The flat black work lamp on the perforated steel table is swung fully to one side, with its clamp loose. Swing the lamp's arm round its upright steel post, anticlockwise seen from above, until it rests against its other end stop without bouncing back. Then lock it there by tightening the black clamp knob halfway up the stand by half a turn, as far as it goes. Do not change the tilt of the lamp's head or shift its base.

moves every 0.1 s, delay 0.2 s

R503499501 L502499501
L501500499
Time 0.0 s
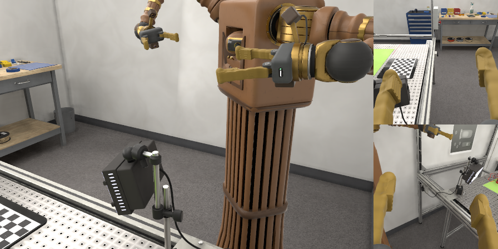C521 R480531519542509410410519460100e495468609 L522530402412510547543475587100e642519411

L497504494497501499500
L489510486493503496500e465502472
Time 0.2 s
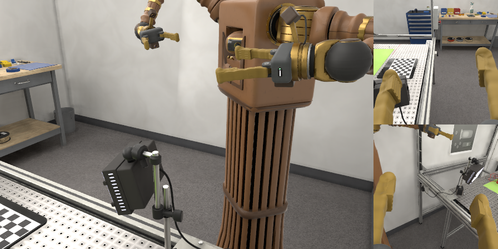C521 R480531520542509410410519460100e495468609 L522530402412510547543475587100e642519411

L479517475488504493500e452504464
L469522466484505490500e439502458
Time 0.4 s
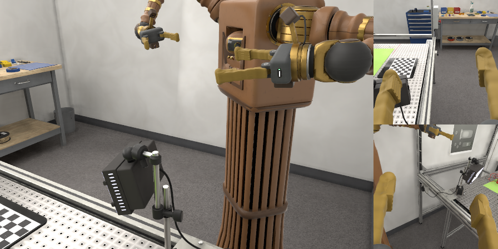C521 R481531520542509410410519460100e495468609 L520531401413512548544477587100e640519409

L461525457481504487500e427497456
L457525452478503484500e421495460
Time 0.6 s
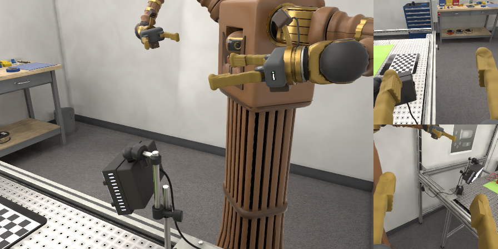C521 R480531520542509410410519460100e495468609 L516535395415521549546482587100e634520404

L458520451478501483500
L462514453479499483500
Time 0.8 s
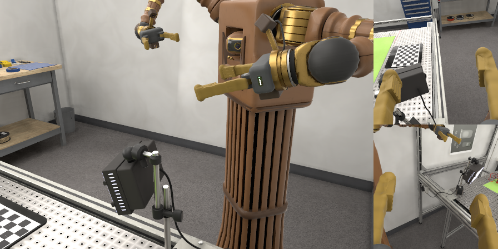C521 R480531520542509410410519460100e495468609 L508540388419533548547488587100e624520398

L470508459482497485500
L479503470486497489500
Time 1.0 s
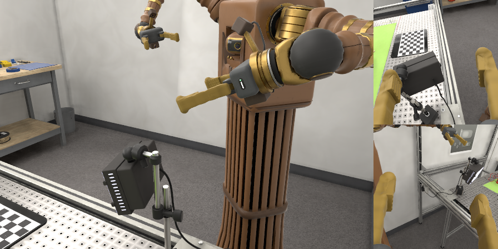C521 R480531520542509410410519460100e495468609 L501543379423546544547494588100e614519394

L490500483491498493500
L497499493
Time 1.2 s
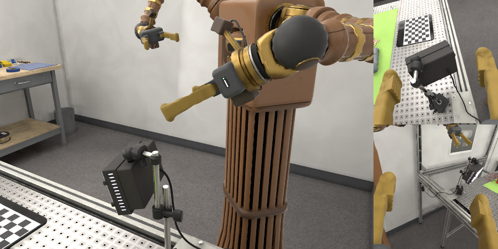C521 R480531520542509410410519460100e495468609 L497544373426556538545499589100e607517392

hold
hold
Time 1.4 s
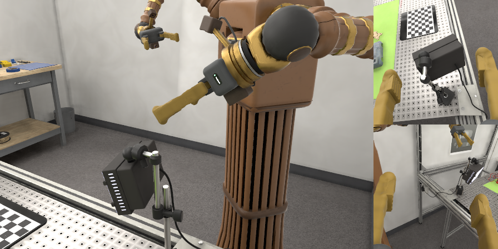C521 R480531520542509410410519460100e495468609 L495544372428559536545501589100e605516391

hold
hold
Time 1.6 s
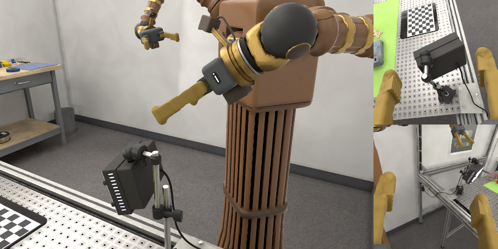C521 R480531520542509410410519460100e495468609 L495544371428559535545501589100e605516391

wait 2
L504498502
hold
L504498502
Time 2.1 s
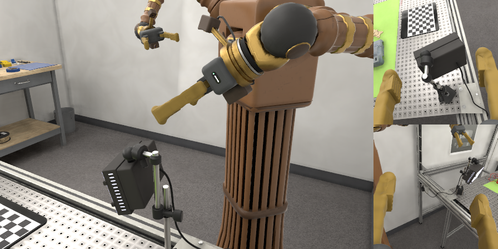C521 R480531520542509410410519460100e495468609 L495544371428559535544501590100e605516391

hold
hold
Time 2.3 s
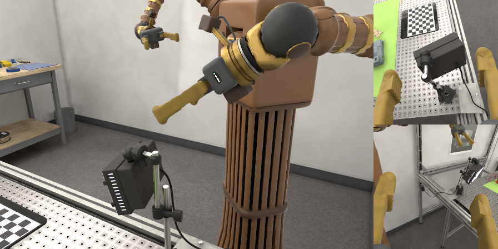C521 R480531520542509410410519460100e495468609 L496543372428559535544501590100e606516392

hold
L497504499496498496460
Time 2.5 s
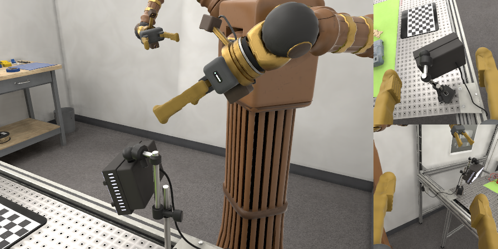C521 R480531520542509410410519460100e495468609 L496543372428559535544501590100e606516392

L491510498492497490460
L484518497488497485460
L480524497487496483473
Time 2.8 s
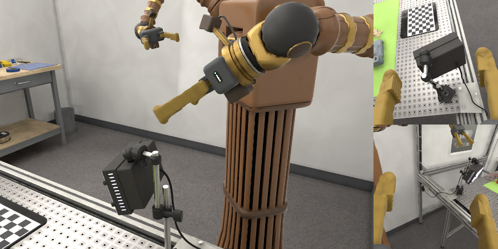C521 R481531520542509410410519460100e495468609 L495544371429562533544502590091e604516391

L478529497486496482500
L477532498485496482500
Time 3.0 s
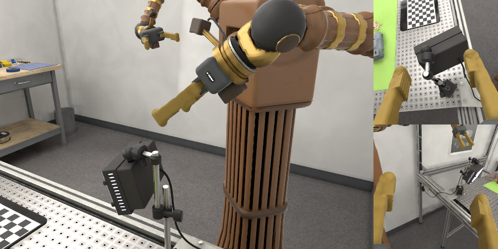C521 R481531520542509410410519460100e495468609 L492547371434570528542504590056e599514390

L478533500487497485500
L480532501490497489500
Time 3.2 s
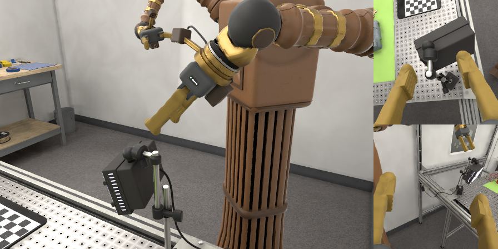C521 R480531520542509410410519460100e495468609 L488553370441578520541507591056e593513390

L484528502
L489523502498499497500
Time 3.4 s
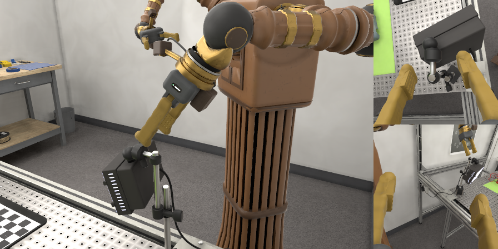C521 R480531520542509410410519460100e495468609 L484558370448585514540510591056e587512389

L494514502
hold
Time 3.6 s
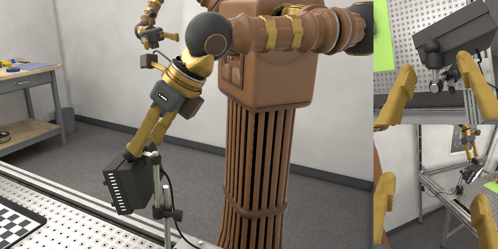C521 R480531520542509410410519460100e495468609 L481563370451587511540511591056e584512390

hold
hold
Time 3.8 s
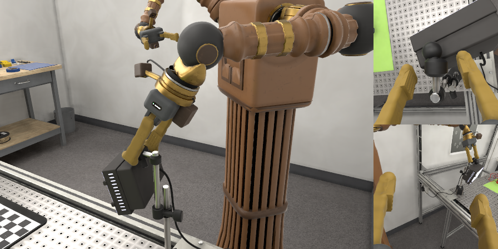C521 R480531520542509410410519460100e495468609 L479566370452587511540511591056e582512390

hold
L503499501500500500471
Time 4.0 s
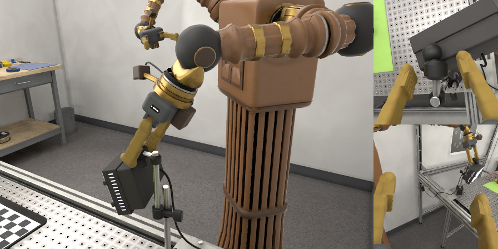C521 R480531520542509410410519460100e495468609 L479566370452587510540511591056e582512390

hold
hold
hold
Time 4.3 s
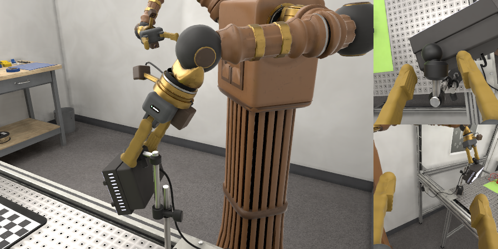C521 R480531520542509410410519460100e495468609 L479566370451587510540511591052e582512390

hold
hold
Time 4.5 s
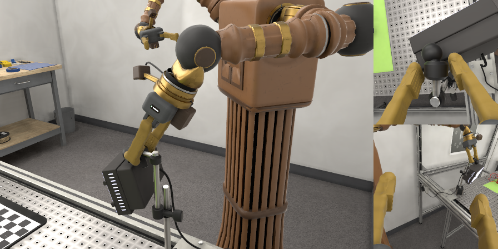C521 R480531520542509410410519460100e495468609 L479566370452587510540511591032e582512390

L503499500499498500495
L503499498499494500500
L502500496499488500500
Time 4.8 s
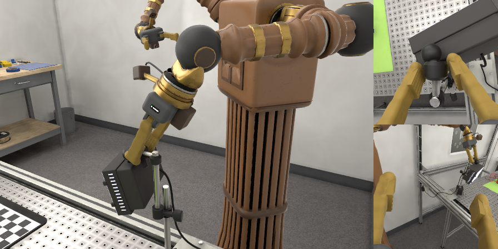C521 R480531520542509410410519460100e495468609 L479566370451587510539511591032e582512390

L502500493499483500500
L502500492499479500500
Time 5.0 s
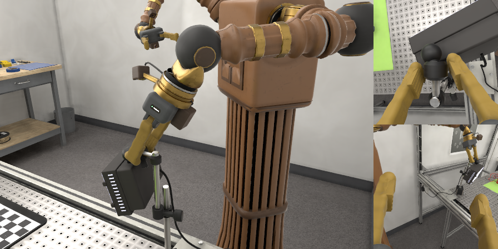C521 R480531520542509410410519460100e495468609 L479566370451587507534511593032e583512390

L503500491499476500500
L503500492500479500500
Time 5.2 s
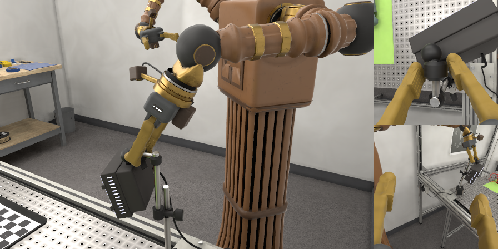C521 R480531520542509410410519460100e495468609 L479566368450587501524512596032e583512390

L504500494500484500500
L504500497500490500500
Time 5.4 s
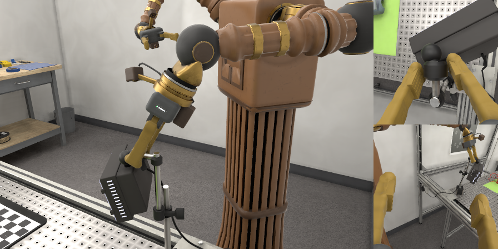C521 R480531520542509410410519460100e495468609 L478566366451587495511512599032e584511390

L503500499500493499500e476492503
L503500501500495499500e472486503
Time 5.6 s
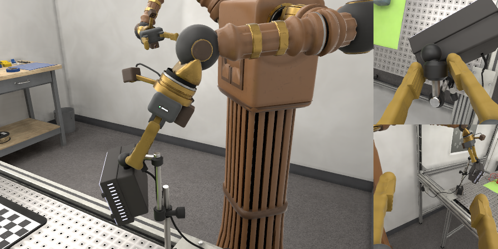C521 R480531520542509410410519460100e495468609 L479566366451587491504512599032e584511390

L504500500500495499500e472479504
L501503507501496499500e468469507
